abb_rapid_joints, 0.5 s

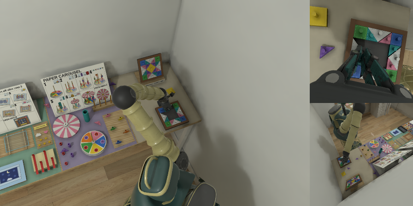R joints 139 -2 -61 135 37 -24 48, 303 -626 848, -26 -27 -93, -73 68 0, 10. Torso joints 480. Base. Camera 63 311 2452, 18 -49 -85, -87 -49 10
MoveAbsJ [138.8,-2.3,-60.6,135.2,36.8,-24.0,47.6], vmax, fine, tool0;
g_MoveTo 10.4;
Set_torso [479.5];
Set_base [0.0,0.0,0.0];

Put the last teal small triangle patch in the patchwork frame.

MoveAbsJ [138.8,-2.1,-60.0,135.0,37.1,-23.8,47.7], vmax, fine, tool0;
g_MoveTo 25.4;
Set_base [0.2,0.0,0.0];
